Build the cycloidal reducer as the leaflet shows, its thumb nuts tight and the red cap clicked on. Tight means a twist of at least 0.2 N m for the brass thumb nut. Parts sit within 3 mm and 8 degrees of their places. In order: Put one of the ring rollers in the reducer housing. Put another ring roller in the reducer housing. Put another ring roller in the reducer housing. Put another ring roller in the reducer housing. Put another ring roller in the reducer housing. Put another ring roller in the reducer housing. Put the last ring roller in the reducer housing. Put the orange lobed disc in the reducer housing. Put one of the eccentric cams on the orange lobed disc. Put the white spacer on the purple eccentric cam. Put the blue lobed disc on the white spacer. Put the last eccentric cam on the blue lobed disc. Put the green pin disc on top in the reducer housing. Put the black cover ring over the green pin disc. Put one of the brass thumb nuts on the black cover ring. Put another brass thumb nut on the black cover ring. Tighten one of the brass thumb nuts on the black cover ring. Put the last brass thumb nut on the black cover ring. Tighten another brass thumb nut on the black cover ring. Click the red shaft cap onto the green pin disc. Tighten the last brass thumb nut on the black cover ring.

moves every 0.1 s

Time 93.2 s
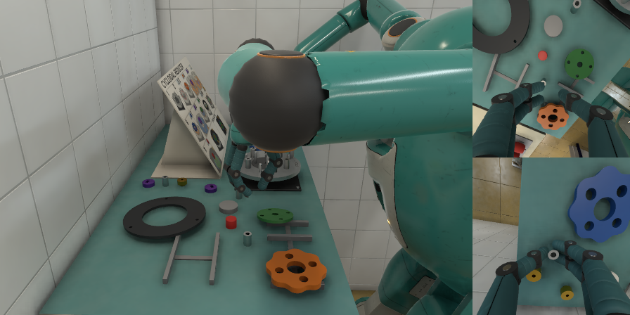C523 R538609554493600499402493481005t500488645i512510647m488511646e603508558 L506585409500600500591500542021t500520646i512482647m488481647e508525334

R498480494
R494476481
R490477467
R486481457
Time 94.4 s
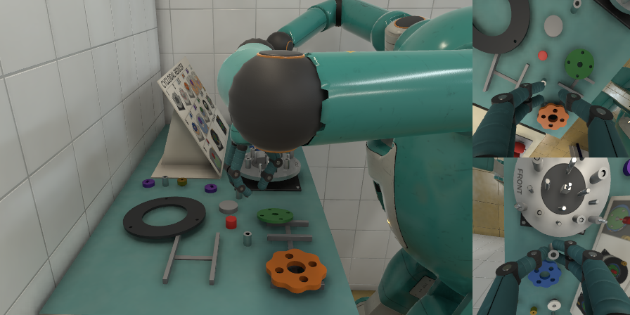C523 R521590501493600499402493482005t500488645i512510647m488511646e577511555 L506585409500600500591500542021t500520646i512482647m488481647e507525334

R493501469
R496505482
R497507492
R499505497
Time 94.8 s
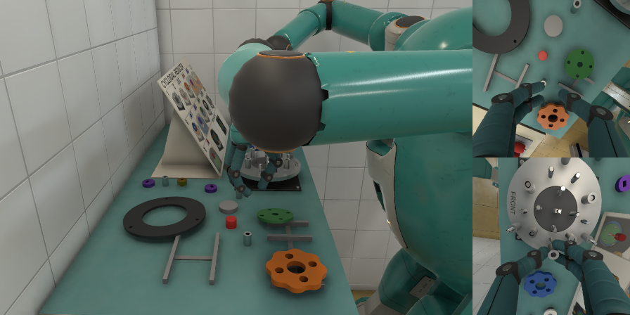C523 R519592494493600499402493482005t500488645i512510647m488511646e568514552 L506585409500600500591500542021t500520646i512482647m488481647e507525334

R500502499
hold
hold
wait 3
R500502499
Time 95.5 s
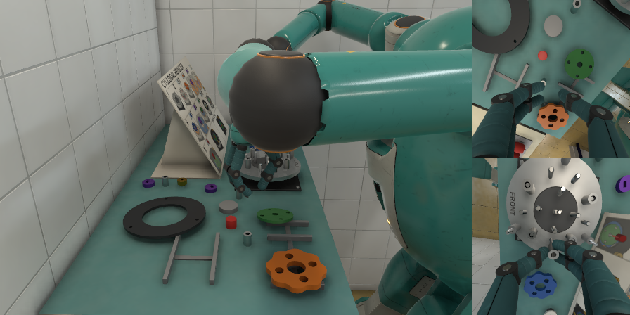C523 R519592494493600499402493482005t500488645i512510647m488511646e568514552 L506585409500600500591500542021t500520646i512482647m488481647e508525334

R500503499
R500504499
R500504500
R500504500
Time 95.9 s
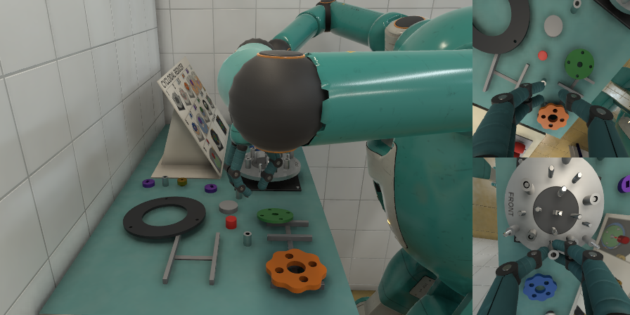C523 R519594494493600499402493482005t500488645i512510647m488511646e567515552 L506585409500600500591500542021t500520646i512482647m488481647e508525334

R500505499
R500504500
R500503500
hold
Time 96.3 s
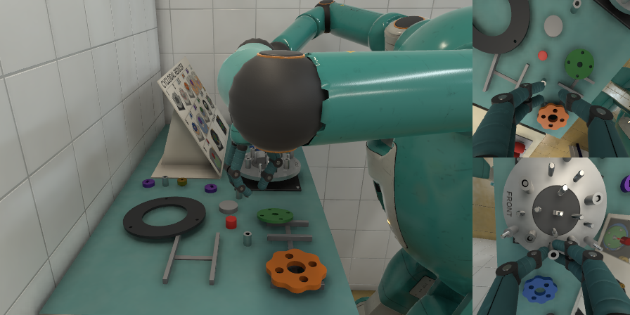C523 R519596493493600499402493482005t500488645i512510647m488511646e567516552 L506585409500600500591500542021t500520646i512482647m488481647e508525334

hold
hold
R500504500
R501508500
R501509500
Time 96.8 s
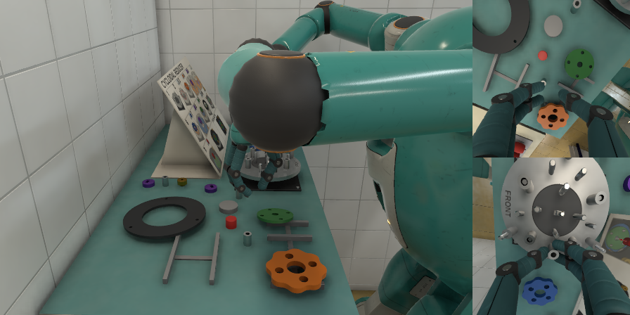C523 R520597494493600499402493482005t500488645i512510647m488511646e566517552 L506585409500600500591500542021t500520646i512482647m488481647e508525334

R500508499
R500507499
R500505500
hold
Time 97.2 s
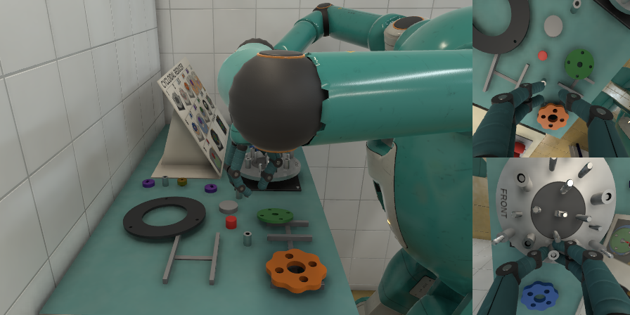C523 R520600493493600499402493482004t500489645i512510647m488511646e566518552 L506585409500600500591500542021t500520646i512482647m488481647e508525334

hold
Rt500506497i500495498m500496498
Rt500502499i500498499m500498499
Rt500499500i500501500m500501500
Rt500498500i500502500m500502500
Rt500497500i500504500m500504500
R500501500t500496500i500505500m500505500
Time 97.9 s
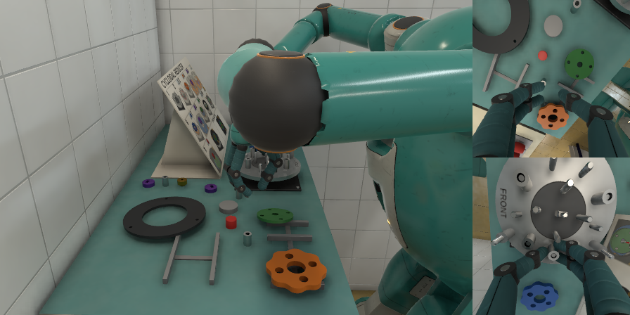C523 R520600493493600499402493482010t500486645i512512647m488513646e566518552 L506585409500600500591500542021t500520646i512482647m488481647e507525334

Rt500494500i500508500m500507500
Ri500506500m500504500
hold
Ri500505500
Ri500505501
Ri500506501
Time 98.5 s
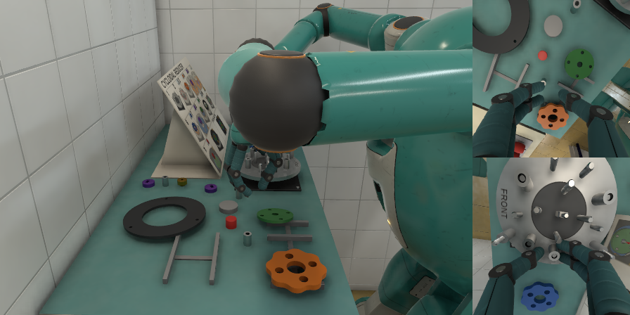C523 R520600493493600499402493482020t500480645i512516646m488518646e566518552 L506585409500600500591500542021t500520646i512482647m488481647e508525334

hold
Ri500506501
Ri500506502
Ri500507502
hold
R498496500t500499500i500508501m500502500 L500496502t500501500i500499500m500499500
R498486500i500508501 L500487505
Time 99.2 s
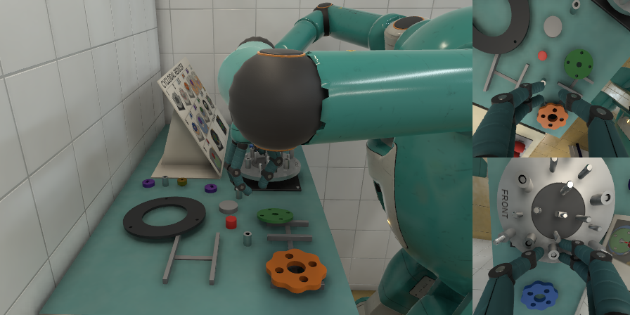C523 R519599493492600499402492482023t500480645i512522647m488519646e566518552 L506584410500600500591500542022t500520646i512481647m488481647e507524335

R498477507i500505501 L498486515500501501500
R496475524501502500500i500498500 L497500533499503502500
R493482542501503500500i500495499 L495516547499504502500
R492495553501503500500 L494524552499504502500
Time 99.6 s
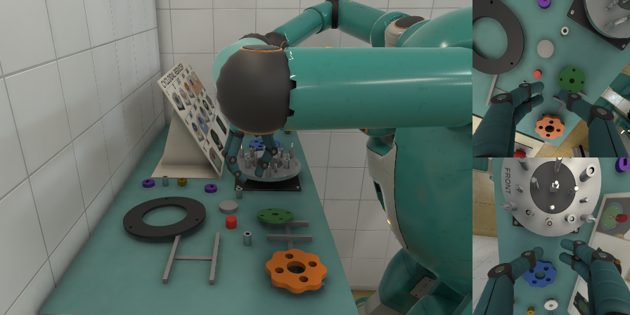C523 R517590506492600500402492484024t500480645i512522647m488520646e574513554 L504586425498600499592503538023t500520646i512481647m488480647e504525348

R492505556502503500500 L493526550499504503500
R493507556502503500500e519496504 L493526548500504503500
R494507555502504500500e517495502 L494525544500503503500
R494505555502504500500 L495524534500502502500
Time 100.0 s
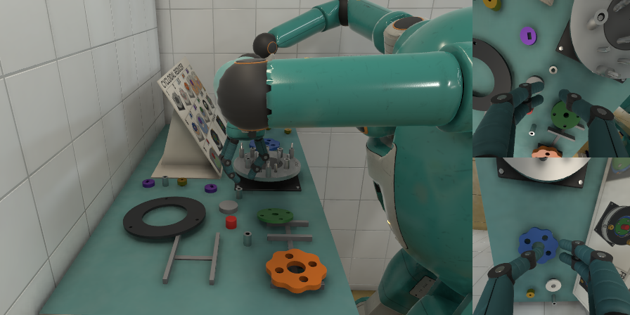C523 R514593531493600503401493490023t500480645i512520646m488520646e583511557 L501597445494600498594507533023t500520646i512481647m488480647e503532370

R494505556502503500500 L495521523500502502500
R494507556502503500500 L498518511
R493507557502504500500 L499511504
R492507557502504501500 L500505501
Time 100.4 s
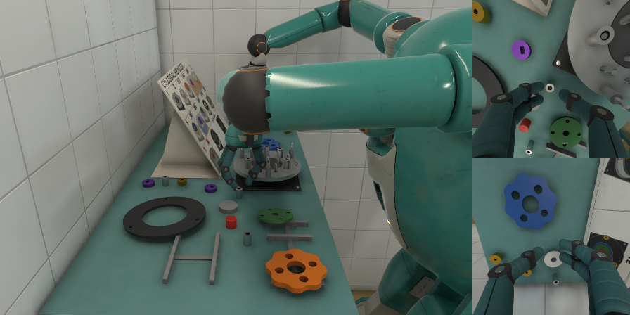C523 R511596556493600505400493495023t500480645i512520646m488520646e586512557 L500603449493600497594508532023t500520646i512481647m488480647e504536377

R492507557502503501500
R493507555502503500500
R494507549502503500500
R495510540502503500500
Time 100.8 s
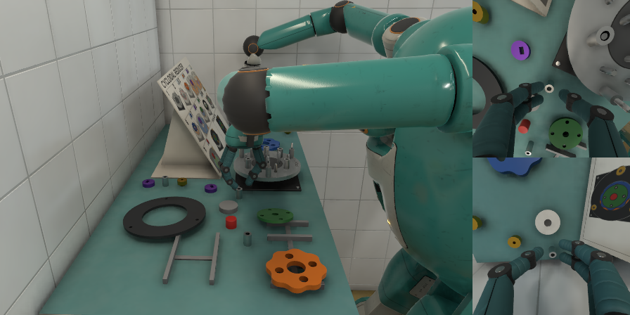C523 R508599579493599508400493499023t500480645i512520646m488520646e582517557 L500603450493600498594508532023t500520646i512481647m488480647e504536377

R496512529e487507497
R497511515e490505498
R498508505501500501500
hold
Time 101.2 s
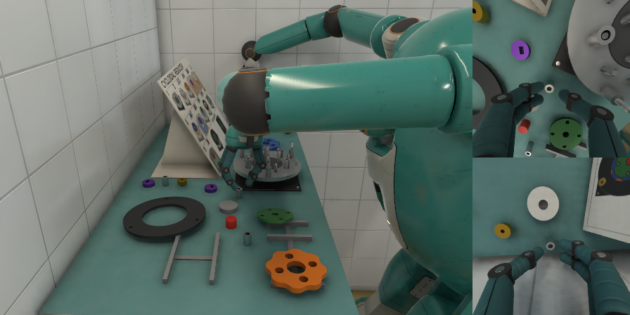C523 R507604585493599508400493500023t500480645i512520646m488520646e577520556 L500603450493600498594508532023t500520646i512481647m488480647e504536377

hold
hold
hold
hold
R501507500 L499508499
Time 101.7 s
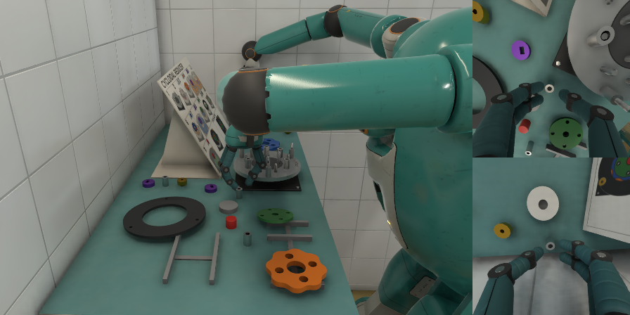C523 R507604585493599509400493500023t500480645i512520646m488520646e578520557 L500604450493600498594508532023t500520646i512481647m488480647e504536377

R502514500 L499516499
R502516499 L499516500
R501512500 L499510500
R500506500 L500505500
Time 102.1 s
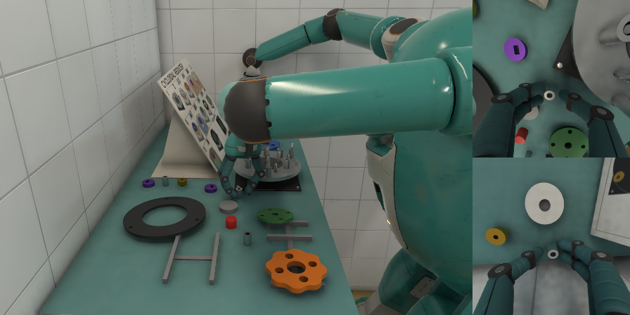C523 R508610585493599509400493500023t500480645i512520646m488520646e577522557 L500609449493600498594508532023t500520646i512481647m488480647e505539377

hold
R500500500
hold
Rt500503500i500496500m500497500 Lt500495500i500505500m500504500
Rt500504500i500495500m500496500 Lt500494500m500505500
Rt500504500 Li500505500m500505500
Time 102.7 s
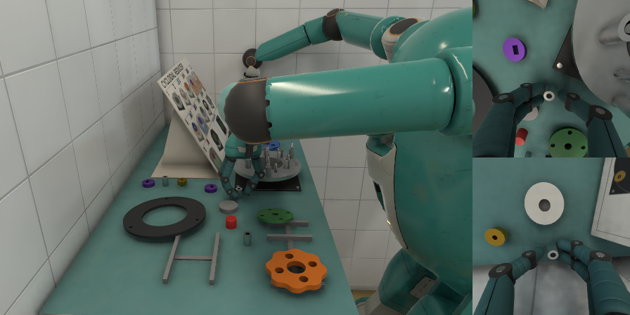C523 R508610585493599509400493500019t500482645i512517646m488518646e577522556 L500610449493600498594508532017t500517646i512484647m488483647e505539377

Rt500504500i500495500m500496500 Lt500494500i500506500m500505500
Rt500504500i500495500m500496500 Lt500494500i500505500m500505500
Rt500504500i500495500 Lt500494500i500506500m500505500
Rt500504500i500495500m500496500 Lt500500499i500501500m500505500
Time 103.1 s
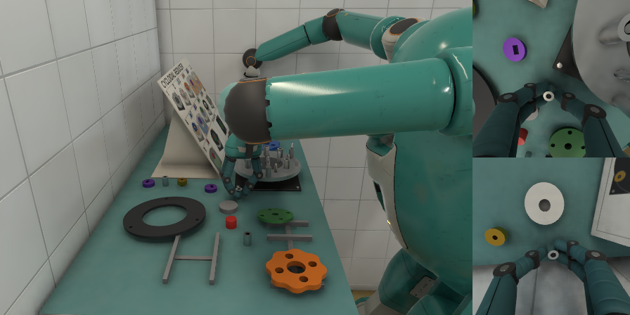C523 R508610585493599509400493500010t500486645i512512647m488514646e577522557 L500610449493600498594508532007t500512646i512488647m488488647e505539377

Rt500504500i500495500m500496500 Lt500498499i500502499m500501500
Rt500499500i500500499m500496500 Lt500494498i500504498m500503499
Rt500502499i500498499m500499500 Lt500490497i500507498m500504498
Rt500506497i500496498m500497498 Lt500491497i500506498
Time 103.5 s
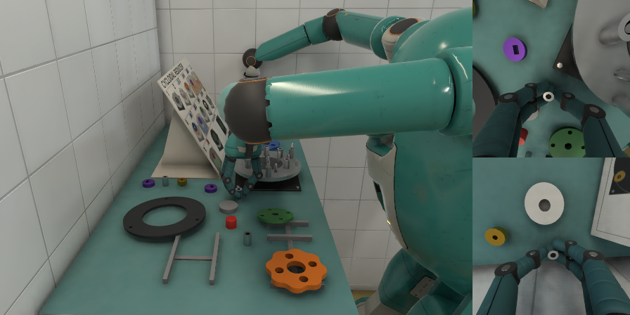C523 R508610585493599509400493500008t500486646i512510646m488512647e577522557 L500610449493600498594508532005t500511646i512488647m488489647e505539377

Rt500508497i500495498m500497498 Lt500493497
Rt500506498i500496499
Ri500496499 Lm500505498
hold
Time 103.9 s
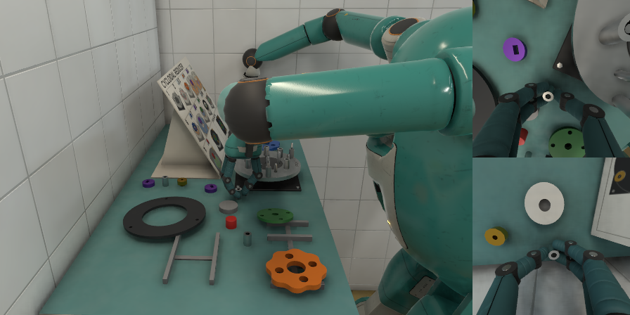C523 R508610585493599509400493500006t500488645i512510646m488512646e577522557 L500610449493600498594508532005t500510646i512488647m488489647e505539377

Rt500505498i500495498m500496499
hold
Rt500506498 L500498500
Ri500495498 L500489500
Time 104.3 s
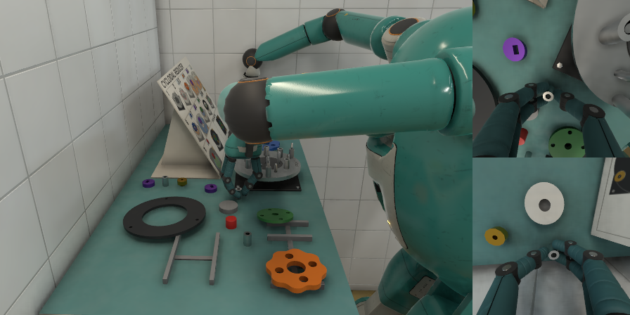C523 R508610585493599509400493500005t500488645i512510646m488512646e577522557 L500609449493600498594508532005t500511646i512488647m488489647e505539377

L501478501
Rm500495498 L504468505
Rt500507497 L508464511500501500500
L517468521500503500500
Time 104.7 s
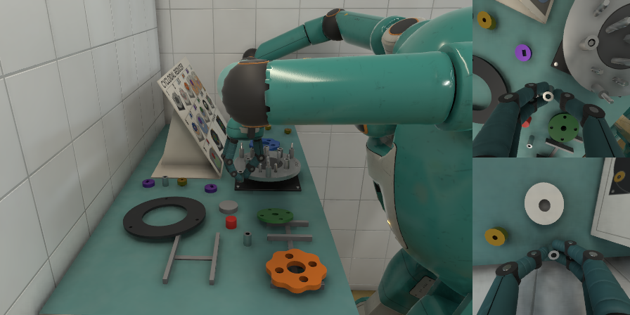C523 R508610585493599509400493500005t500488645i512510646m488512646e577522556 L501597452492600498595508532005t500511646i512488647m488489647e504532379

L525477529500504500500
Ri500494498 L525488529500504500500
L522498525500503500500
L514505515
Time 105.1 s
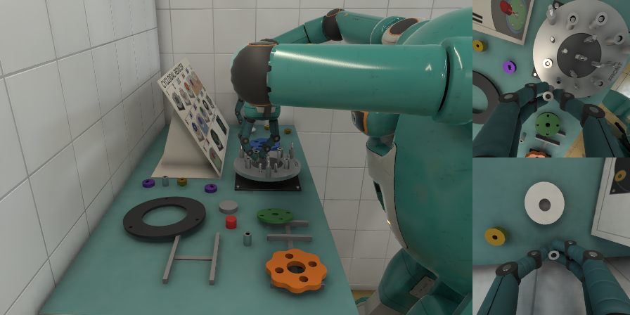C523 R508610585493599509400493500005t500489645i512510646m488512646e577522557 L512591464492600498596508526005t500511646i512488647m488489647e508529391

Rt500507497 L506507507500501500500
hold
hold
L500500500
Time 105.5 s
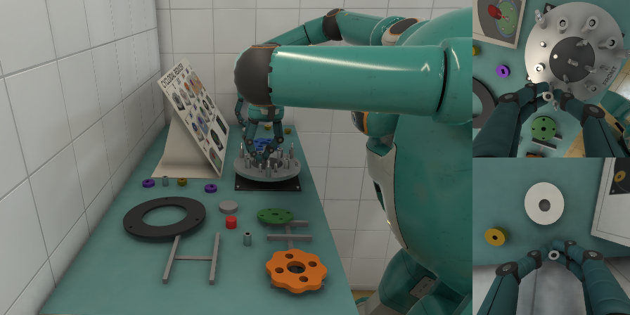C523 R508610585493599509400493500005t500489645i512510646m488512646e577522556 L513592465492600498596508525005t500511646i512488647m488489647e508530393

hold
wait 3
L500501500
L501502500
L501503500
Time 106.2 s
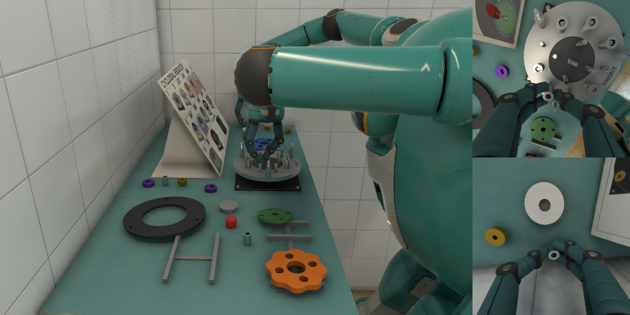C523 R508610585493599509400493500005t500489645i512510646m488512646e577522557 L514593465492600498596508525005t500511646i512488647m488489647e508530393

L501503500
L500504500
L500504500
L500504500
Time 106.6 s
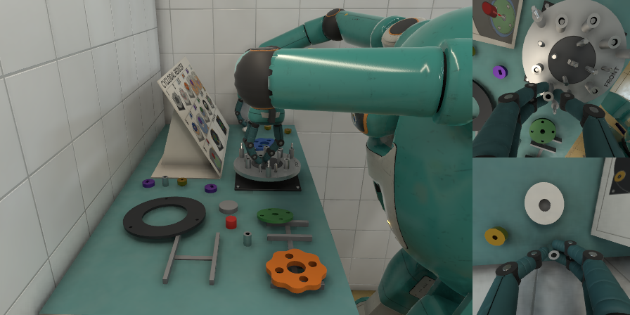C523 R508610585493599509400493500005t500489645i512510646m488512646e577522557 L514595466492600499596508525005t500511646i512488647m488489647e509531393

hold
hold
hold
L500504500
L500508500
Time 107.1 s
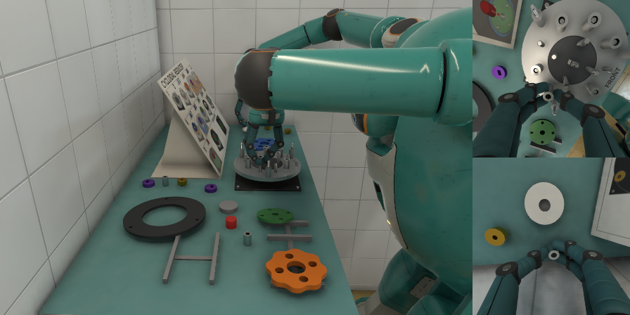C523 R508610585493599509400493500005t500489645i512510646m488512646e577522557 L514596466492600498596508525005t500511646i512488647m488489647e509532393

L500510500
L500509500
L501506500
L501504500
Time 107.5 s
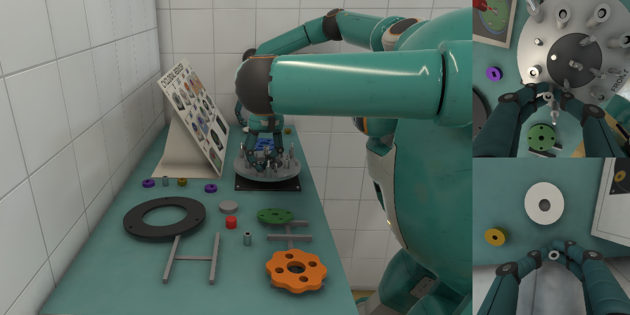C523 R508610585493599509400493500005t500489645i512510646m488512646e577522557 L514599466492600498596508526005t500510646i512488647m488489647e509534393

hold
Lt500494498i500507497
Li500508497m500506498
Lt500493497m500506497
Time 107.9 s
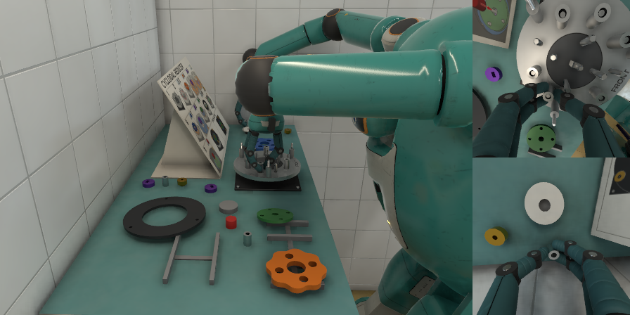C523 R508610585493599509400493500005t500489645i512510646m488512646e577522556 L514600466492600499596508525004t500510646i512489647m488489646e509534393

Lt500494498i500506498m500505498
Lt500498499i500502499m500502499
Lt500501500i500499500m500499500
Lt500502500i500498500m500498500
Lt500504500i500497500m500496500
Lt500505500i500496500m500496500
Lt500508500i500493500m500492500
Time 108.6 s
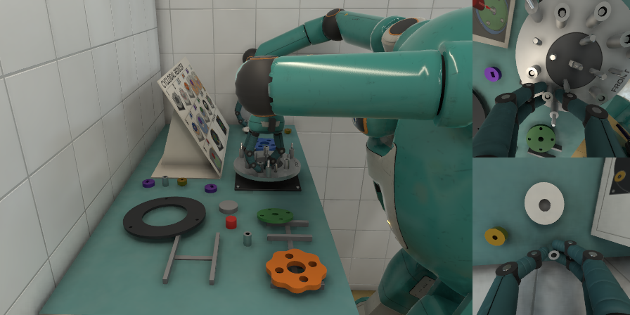C523 R508610585493599509400493500005t500489645i512510646m488512646e577522557 L514600466492600498596508525013t500515646i512484647m488485647e509534393

Lt500506500i500494499m500495500
Li500498499m500497500
hold
Li500501500
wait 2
